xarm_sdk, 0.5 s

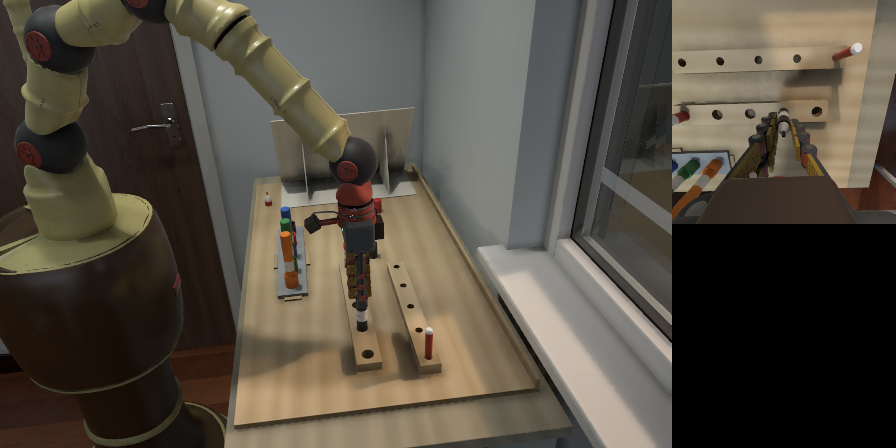R 615 -237 120, 0 0 -100, 0 -100 0, 20. Base. Camera 526 -1025 732, 6 87 -49, 99 -10 -7
arm.set_servo_cartesian([615.1, -236.6, 120.4, -180.0, -0.1, 0.1])
arm.set_gripper_position(129)
base.move(0.0, 0.0, 0.0)

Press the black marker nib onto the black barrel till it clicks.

arm.set_servo_cartesian([614.4, -236.3, 125.1, -179.9, 0.0, 0.1])
arm.set_gripper_position(68)
base.move(0.2, -0.1, 0.0)
